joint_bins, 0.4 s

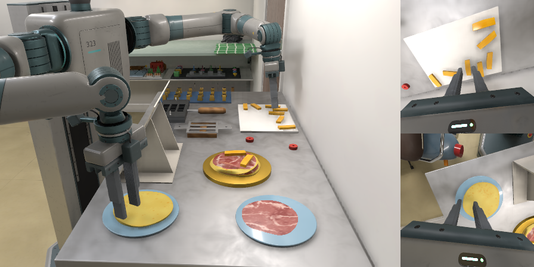R joints 91 70 -91 119 -89 87 -131, 497 -384 51, 0 4 -100, 0 100 4, 36. L joints 93 61 -94 109 -96 84 -116, 595 378 55, 13 3 -99, -27 96 -1, 29. Torso joints 657. Camera 913 -831 478, -43 81 -41, 89 46 -2

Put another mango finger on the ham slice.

128 128 128 128 128 128 128 71 121 127 127 125 123 122 127 58 128
